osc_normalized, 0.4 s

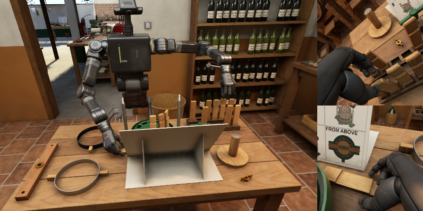R 612 -40 16, 2 58 -82, 100 -4 0, 30, tips 15 16 125, 15 78 126, 6 43 74, -10 40 66, -22 39 60. L 378 570 189, -1 0 -100, -100 0 1, 24, tips 15 -27 124, 24 -66 125, 6 -67 125, -10 -40 66, -21 -39 60. Base. Camera 1398 84 664, -89 7 -45, 9 100 -2

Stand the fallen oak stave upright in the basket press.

[0.000, -0.001, -0.011, 0.000, 0.000, 0.000, 0.61, 0.001, 0.022, 0.000, 0.000, -0.044, 0.000, 0.000, 0.000, 0.000, 0.000, 0.000, 0.000, 0.000, 0.000, 0.000, 0.000, 0.000, 0.000, 0.000, 0.000, 0.000, 0.49, 0.000, 0.000, 0.000, 0.000, 0.000, 0.000, 0.000, 0.000, 0.000, 0.000, 0.000, 0.000, 0.000, 0.000, 0.000, 0.000, 0.000, 0.000]
